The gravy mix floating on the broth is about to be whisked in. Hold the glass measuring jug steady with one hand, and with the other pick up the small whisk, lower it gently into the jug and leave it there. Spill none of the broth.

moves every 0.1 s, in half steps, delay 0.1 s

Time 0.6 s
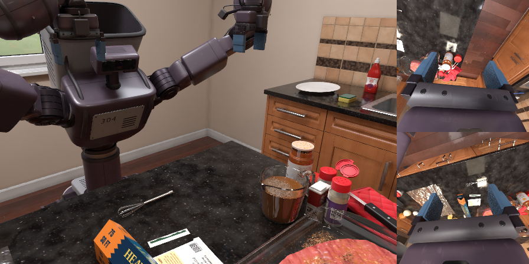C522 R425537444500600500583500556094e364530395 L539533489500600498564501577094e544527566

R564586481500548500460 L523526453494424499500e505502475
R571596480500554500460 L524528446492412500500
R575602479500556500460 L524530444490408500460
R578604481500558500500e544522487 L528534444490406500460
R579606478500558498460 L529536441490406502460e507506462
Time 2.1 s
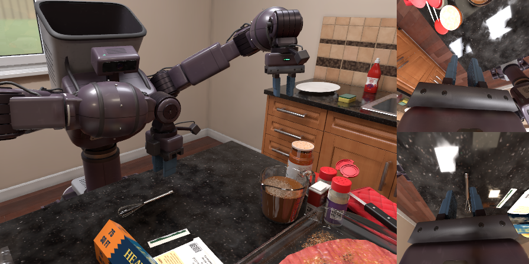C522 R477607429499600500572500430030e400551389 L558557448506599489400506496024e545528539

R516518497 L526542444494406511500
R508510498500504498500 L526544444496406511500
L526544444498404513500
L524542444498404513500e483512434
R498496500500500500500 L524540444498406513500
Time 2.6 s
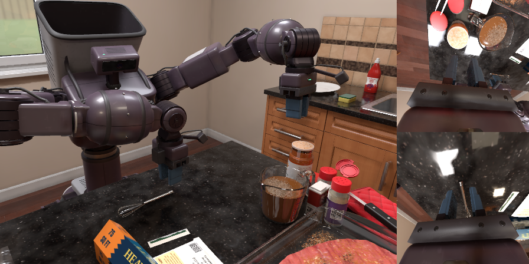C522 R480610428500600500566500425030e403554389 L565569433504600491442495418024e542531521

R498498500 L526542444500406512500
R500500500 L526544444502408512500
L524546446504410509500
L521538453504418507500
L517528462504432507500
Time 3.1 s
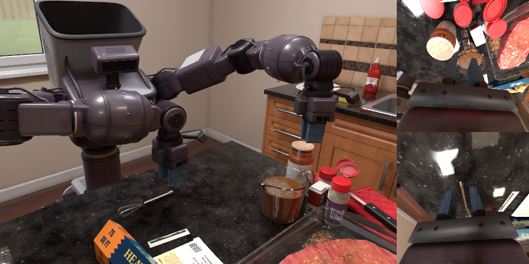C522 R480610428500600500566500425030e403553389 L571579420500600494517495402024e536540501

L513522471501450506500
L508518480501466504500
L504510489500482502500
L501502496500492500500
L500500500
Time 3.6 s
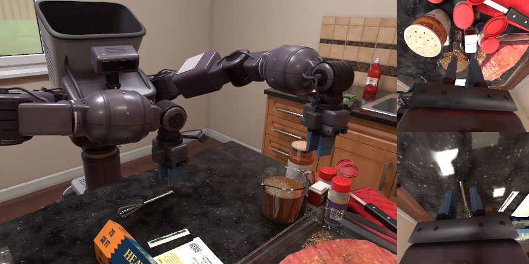C522 R480610428500600500566500425030e403553389 L572583415498600495544496410024e532545493

hold
hold
R498506500 L500504500502500500500
R496514501 L498510500504500501500
R494524501 L496520501509500502500
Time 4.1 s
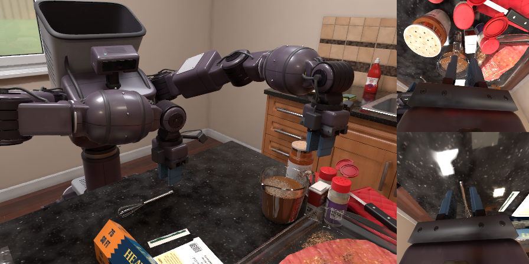C522 R480611428500600500566500425030e403554389 L572584415498600496544497410024e532546493

R492534500500502500492 L496528503511500506500
R492538500 L494532503511500506500
R494536501 L495532505511500506500
R498530502 L495528505511500504500
R498528500 L495528505509500504500
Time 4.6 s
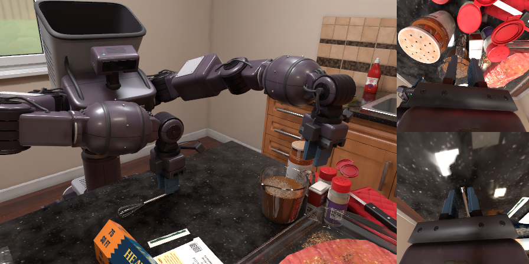C522 R478620428500600500566500425022e403558388 L571591416494600506544508411024e529552487

R500524498 L498524502507500505500
R500516500 L501514504505500503500
L498506500
hold
L500500500
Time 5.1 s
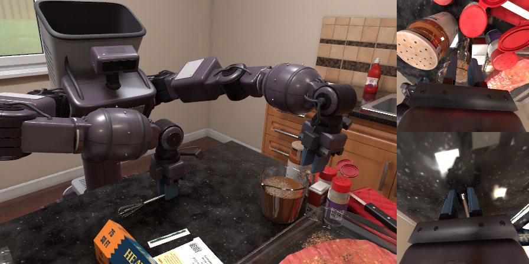C522 R478623428500600500566500425022e403560388 L571594417492599509544512411024e528555486

hold
hold
hold
hold
hold
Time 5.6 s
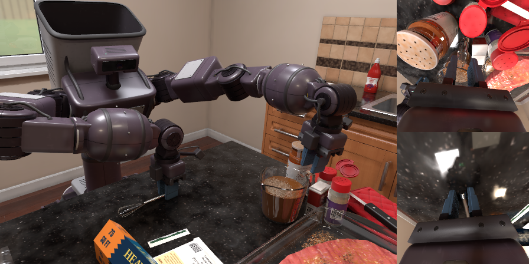C522 R478623428500600500566500425022e403560388 L571594417492599509544512411024e528555485

L500500500
hold
hold
hold
hold
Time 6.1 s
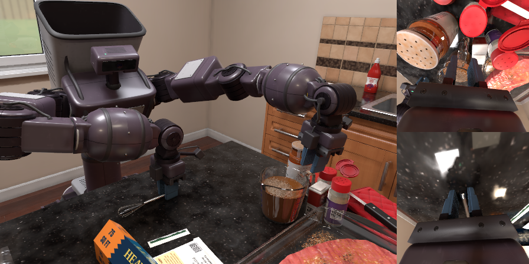C522 R478623428500600500566500425022e403560388 L571594417492599509544512411024e528555486

L500502500
L498506502
L496508503
L496510503
L496510501
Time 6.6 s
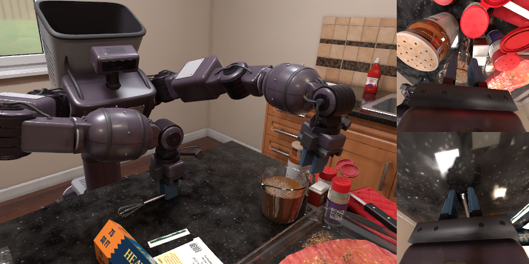C522 R478623428500600500566500425022e403560388 L570596417492599509544512411024e530554487

L498512502
L500510502
L500510502
L498510500
L498512500
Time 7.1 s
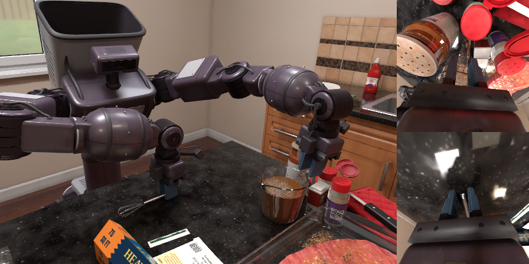C522 R478623428500600500566500425022e403560388 L570598418492599509544512411024e531554489

L498512500
L500510500
L500510500
L498510502
L498508502
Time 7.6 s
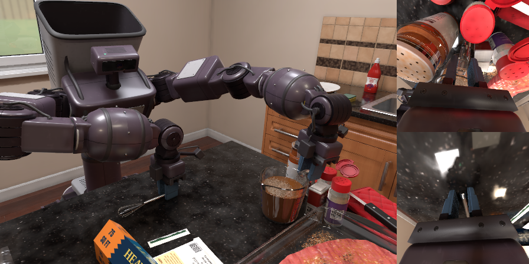C522 R478623428500600500566500425022e403560388 L570601418492599509544512411024e532555490

hold
hold
L500500498502500500487
hold
L500502500
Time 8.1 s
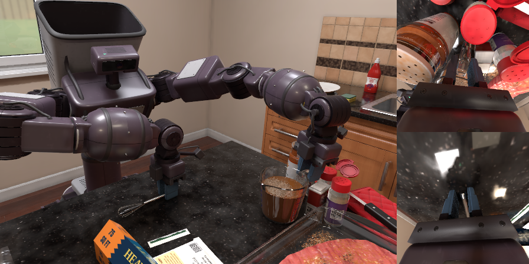C522 R478623428500600500566500425022e403560388 L570601418492599510544513411024e532555489

hold
hold
hold
L500498500500500502500
L500498500500500502496
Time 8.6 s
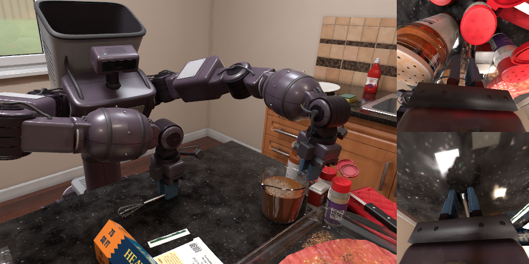C522 R478623428500600500566500425022e403560388 L570602418492599510543512411014e532555490

hold
hold
R500502500
R500506500
R500510500
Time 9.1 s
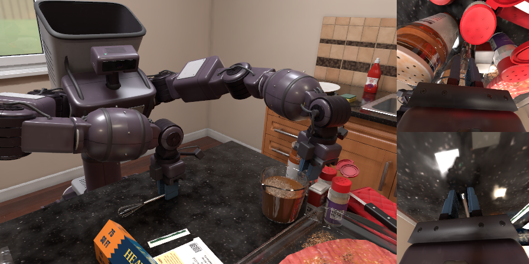C522 R478623428500600500566500425022e403560388 L570602418491599510543512411014e532555490

R500512500
R500500500 L500500500500500500500
hold
hold
hold
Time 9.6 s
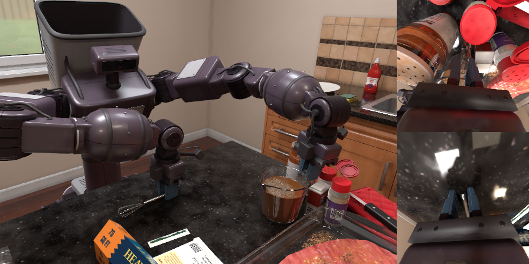C522 R478623428500600500566500425022e403561388 L570602418491599509543512410013e533555490

hold
hold
hold
R500498498500500500497
hold
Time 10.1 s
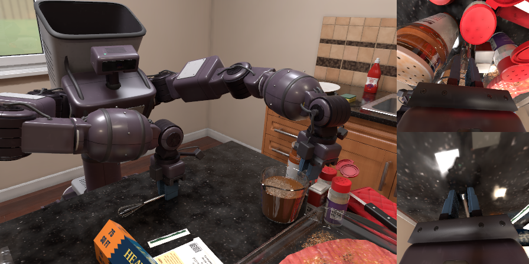C522 R478623428500600500566500425022e403561388 L570602418492599509543512410013e533555490

hold
hold
R500500502500500500497
hold
R500500500500500500497
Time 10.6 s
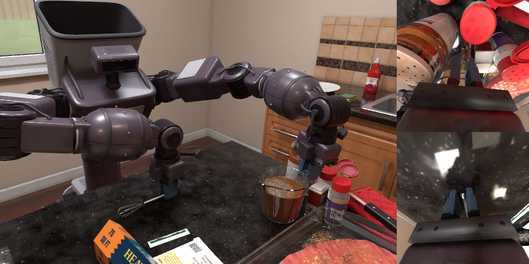C522 R478623428500600500566500425016e403560388 L570602418492599509543512410013e533555490

hold
R500502500500500500497
R500502500
R500502500500500500497
hold
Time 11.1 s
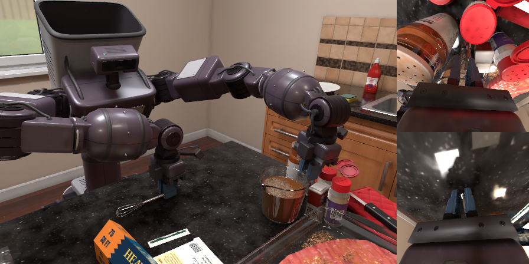C522 R478623428500600500566500425011e403560388 L570602418492599509543512410013e533555490

R500500500
R500494500
R500484500
R502468500
R500454500
R500448500
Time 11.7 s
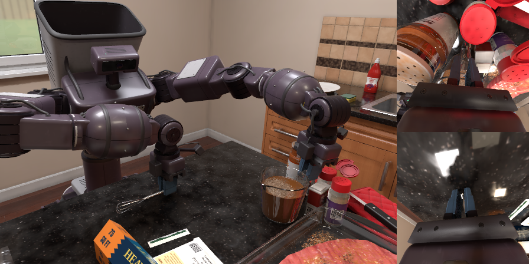C522 R478618428500600500566500425011e402558388 L570602418492599509543512410013e533555490

R500450500
R502468498
hold
hold
hold
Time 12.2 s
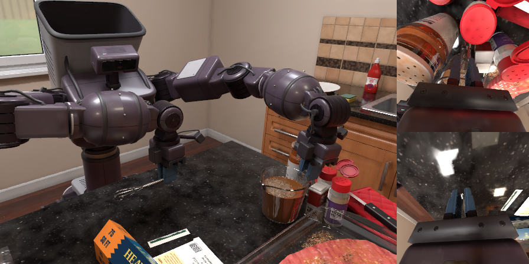C522 R478611428500600500566500425011e401555388 L570602418492599509543512410013e533555490

hold
R507490503502498498500
R517478503503498493500
R536458505508496486500
R550442506510494480500e503484506
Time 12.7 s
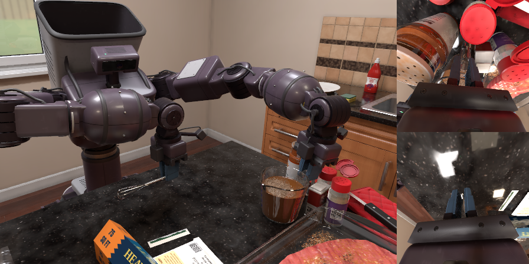C522 R481607429505600502567499426011e402554389 L570602418492599509543512410013e533555490

R563424508513492471500e505482507
R571412510514490467500e507484507
R577408509517490464500e511492506
R579408507519488462500
R580408505521488459500
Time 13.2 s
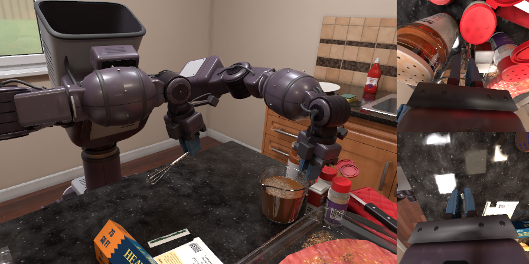C522 R499585431532593517571488431011e404551390 L570602418491599509543512410013e533555490

R582408504520486457500
R586414502521486453500
R587422499525486448500
R586434493526484446500
R586444491526484444500
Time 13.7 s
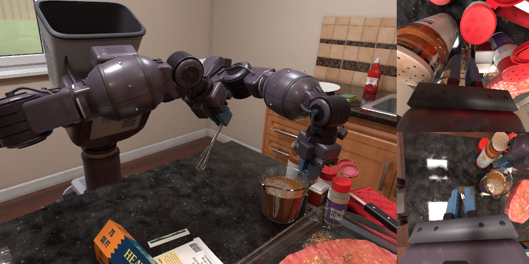C522 R520564431562568539572472436011e411558391 L570602418492599509543512410013e533555490

R586460489527484442500
R583472486527484442500
R578486481526484444500
R570496480525486448500
R556514483521488459500
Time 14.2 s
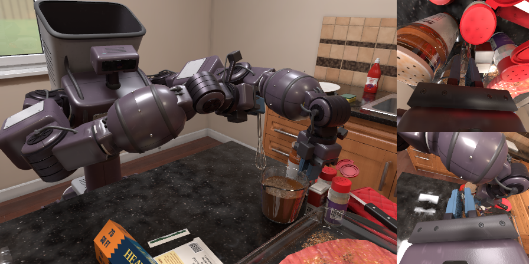C522 R540557427577524559562453437011e424580396 L570602418492599509543512410013e533555490

R540526486515492471500
R523536491509496482500
R511542494
R503544495
R501540496
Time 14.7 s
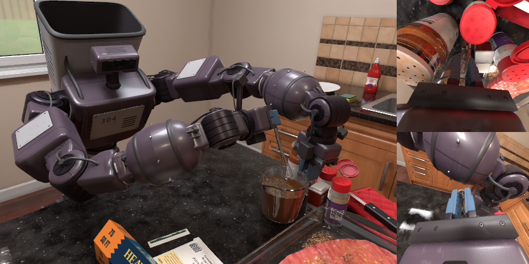C522 R545566424577508563558449436011e429594400 L570602418492599509543512410013e533555490

R502538498
R502536498
R504534497
R504532497
R502534498
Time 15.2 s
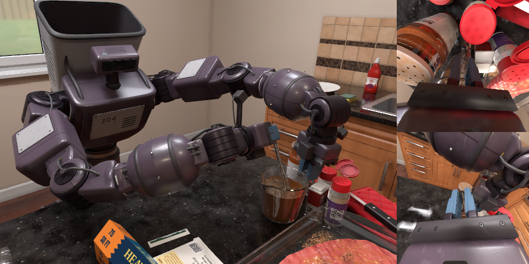C522 R546574424577508563558449436011e428598401 L570602418492599509543512410013e533555490

R501534496
R501532496
R504534497
R502532498
R502526498
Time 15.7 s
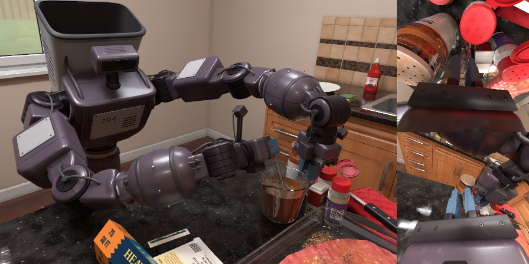C522 R547583423577508563558449436011e428604403 L570602418492599509543512410013e533555490

R502518498
R502512500
hold
hold
hold
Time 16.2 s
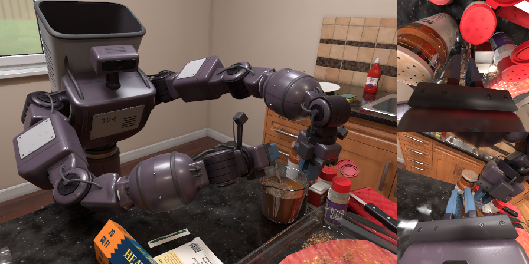C522 R547586423577508563558449436011e428606403 L570602418492599509543512410013e533555490

hold
Re497494494
R500500500500498500500e493482487
Re490468482
Re488460480
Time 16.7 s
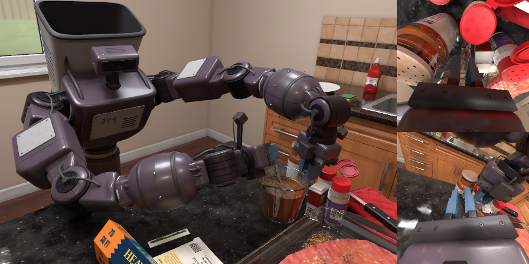C522 R547586423577508564558449436011e427602401 L570602418491599509543512410013e533555490

R498500498e488456482
Re489458484
Re491458485
Re493458487
R502502500e496460491
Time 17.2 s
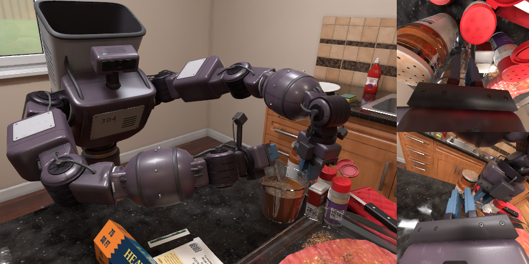C522 R547586423577508564558449436011e425592397 L570602418492599509543512410013e533555490

Re496460493
R500500500
hold
hold
hold
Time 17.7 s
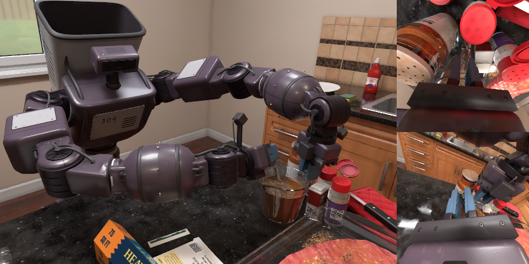C522 R547586423577508564558449436011e424587396 L570602418492599509543512410013e533555490

R500502500500506498500
R500502502501512496500
R500504502500518492500
R503504504502522487500
R503506504502524487500
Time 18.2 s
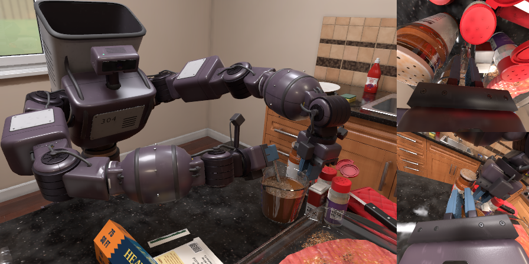C522 R547586423584504555548447430011e421590395 L570602418492599509543512410013e533555490

R500508502502526487500
R500506500500524488500
R500510500500520490500
R500508500501514494500
R500506500501508496517
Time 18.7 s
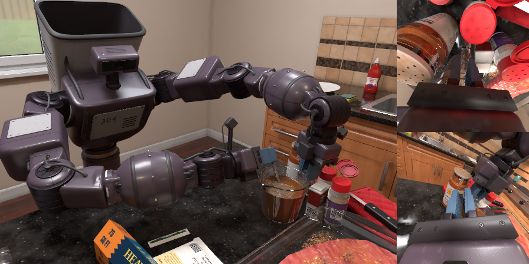C522 R547589423592496538530444423011e418596394 L570602418492599509543512410013e533555490

R500502498500504498500
hold
hold
hold
hold
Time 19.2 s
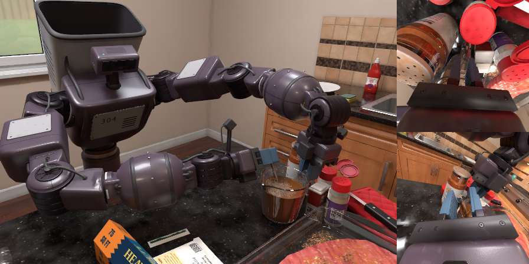C522 R547589423593495537528443422028e418597394 L570602418492599509543512410013e533555490

hold
hold
hold
hold
hold
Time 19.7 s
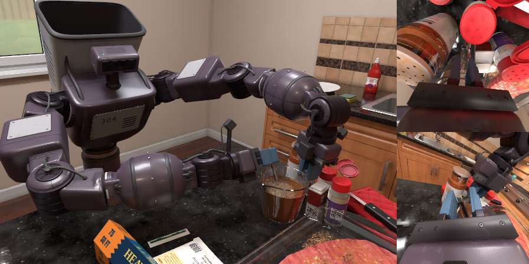C522 R547589423593495537528443422028e418597394 L570602418492599509543512410013e533555490

hold
R494498499
R485494499
R471490496
R462484495498500502500 L500500500502498500514
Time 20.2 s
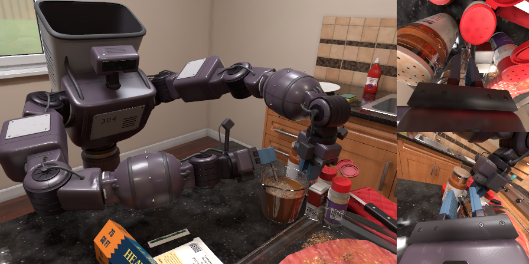C522 R544588423593495537528443422028e415596393 L570602418492599509543512410013e533555490

R458472496496500509500 L500500500500498500511
R459458500493500516500
R460446502490500524500
R460442502489500529500 L498500500502500500500
R461434499488500531500 L500500500
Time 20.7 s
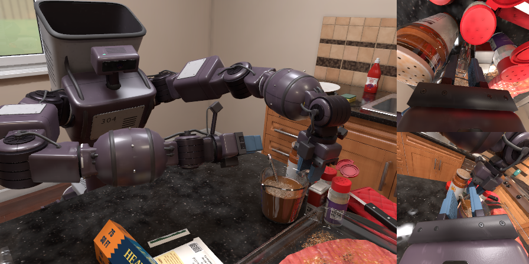C522 R534577423592511536536443426028e406567388 L570601418492599509543512411024e533555490

R463436499488500533500e471334530
R467442498489500529500e476366533
R475458499492500522500e481408528 L500496500
R486480501494500513500e489448518 L502490498
R496490499497500507500 L503476495
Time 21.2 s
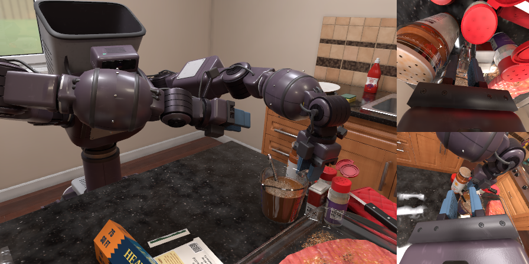C522 R527565423588532535547446430028e401538394 L570601418492599510543513411024e532555489

L501464496498500500500
L501456496496500499500
L505454495491500496500
L507450493486500492500
L504440499484500491500
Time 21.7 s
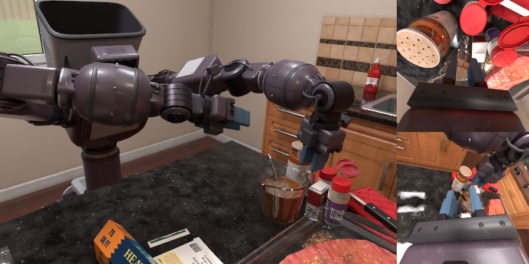C522 R527565423588533535548447430028e401537394 L571590416494600504543506410024e531550490

L498434509484500493500
L494430522487500494500
L488432533489500496500
L488440533493500495500
L489454527495500497500
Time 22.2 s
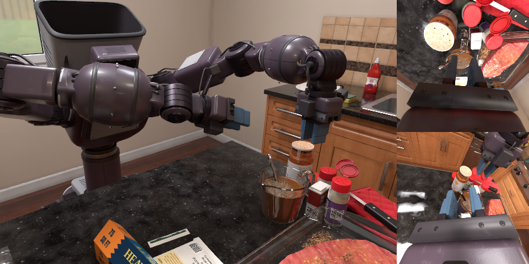C522 R527564423588533535548447430028e401537394 L569574422500600493543494410024e536536504

L493474516
hold
hold
hold
hold
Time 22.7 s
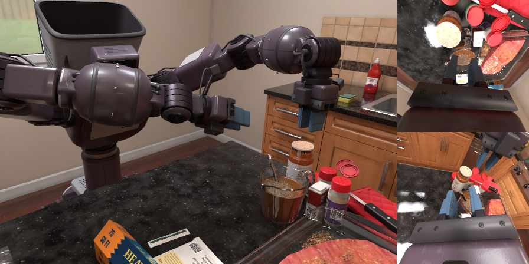C522 R527564423588533535548447430028e401537394 L568571424500600493544493410024e537534507

hold
hold
R500502498 L502504498
R500502498
L500502498
